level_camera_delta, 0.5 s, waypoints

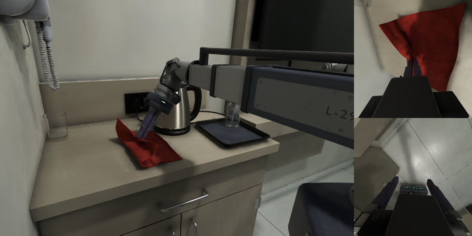R 631 314 843, 0 100 0, 95 0 -32, 80. L -108 276 599, -47 84 -28, 71 54 44, 3. Camera 328, 1 34 94, 100 -3 0

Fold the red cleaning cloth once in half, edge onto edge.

R500500500500500500500 L558527535516500475497
